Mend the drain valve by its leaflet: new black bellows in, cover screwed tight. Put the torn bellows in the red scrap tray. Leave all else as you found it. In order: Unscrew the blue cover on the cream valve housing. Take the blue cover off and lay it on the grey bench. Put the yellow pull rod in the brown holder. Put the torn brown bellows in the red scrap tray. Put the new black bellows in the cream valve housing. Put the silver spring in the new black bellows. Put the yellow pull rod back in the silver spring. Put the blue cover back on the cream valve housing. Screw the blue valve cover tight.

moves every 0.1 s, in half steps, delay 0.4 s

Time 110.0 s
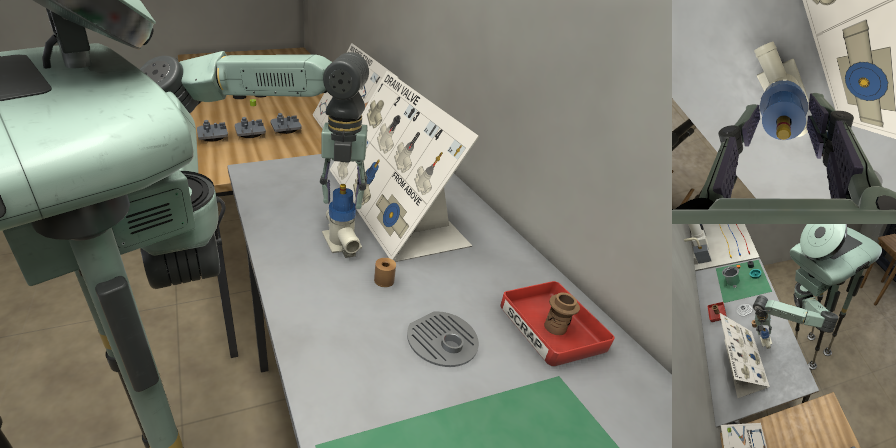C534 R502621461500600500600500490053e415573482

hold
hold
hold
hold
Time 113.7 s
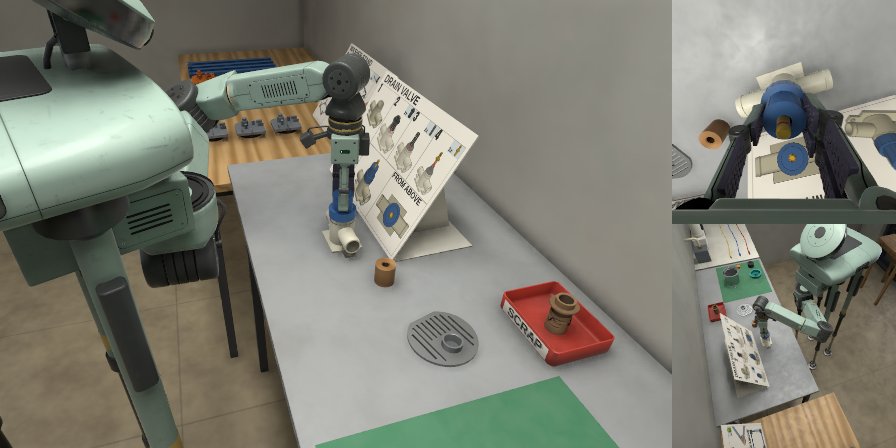C534 R502621461500600500501500600040e420587488

hold
R500500500500488500500
R500500500500464500500
R500500500500436500500e484462485
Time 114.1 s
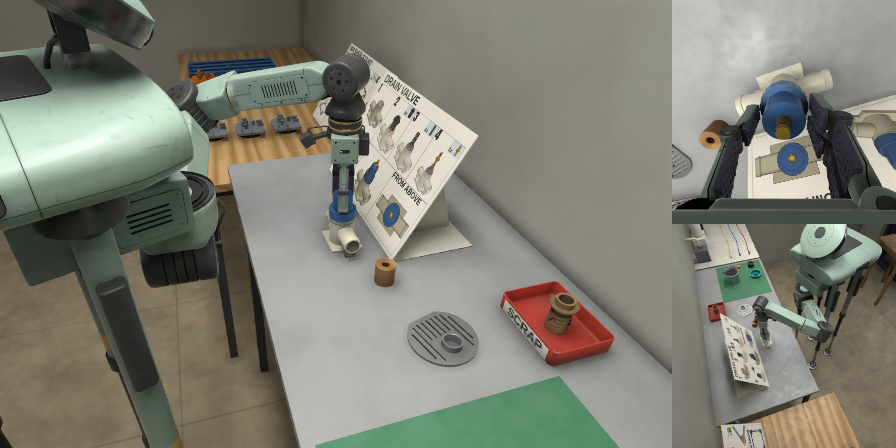C534 R502621461500600500501500600053e420587488

R500500500500410500500
R498500499500394500500
R499500502500386500500e483460479
R499500502500388500500e488472485
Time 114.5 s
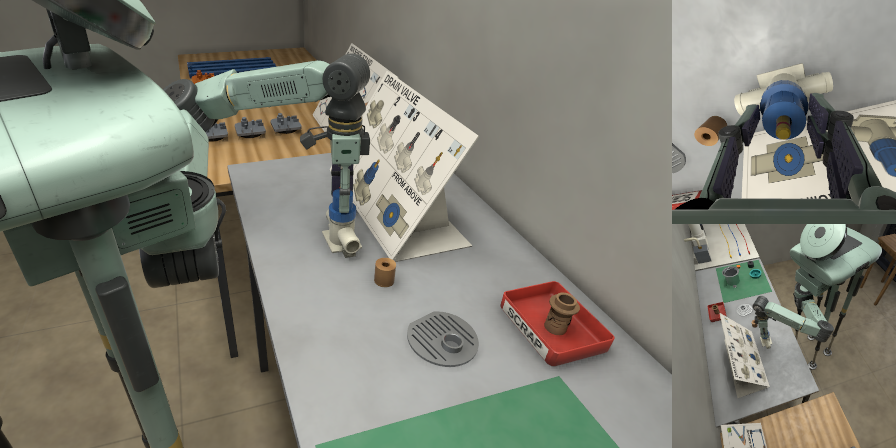C534 R502621461500600500490500600053e419586488

R500500500498388499500e496492495
R500498500498388499500e499504502
R500500500500388500500e499498497
R500500500500388500500e499496497
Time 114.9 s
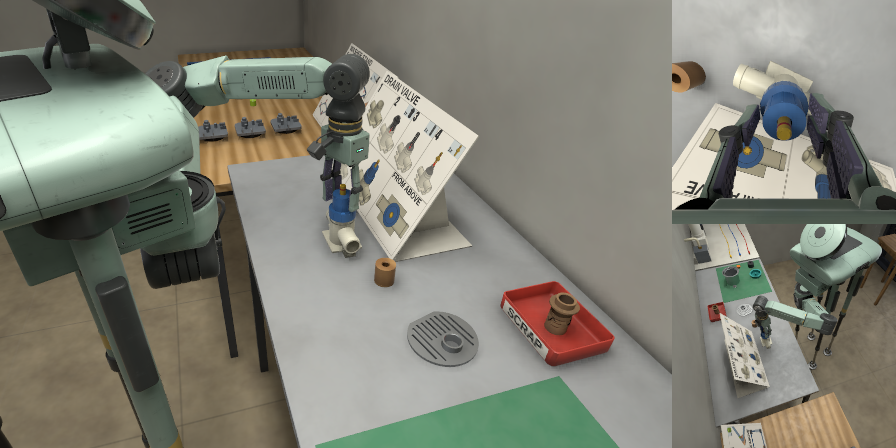C534 R502621461500600500434500575053e415576483

R500500500500386500500e502502501
R500500500500386500500e501502503
R500500500500384500500e502502501
R500500500500386500500e500500500
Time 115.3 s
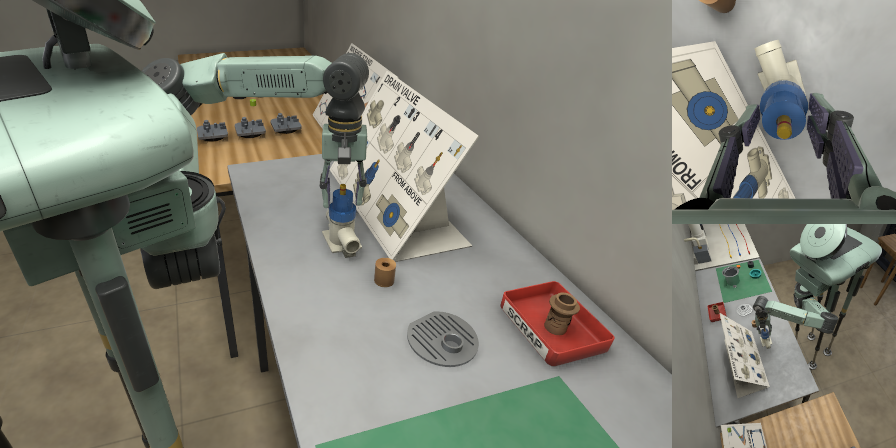C534 R502621462500600500400500493053e415574482

R500500500500386500500e499498497
R500500500500386500500e501498498
R500500500500386500500e502506504
R500500500500386500500e500498500
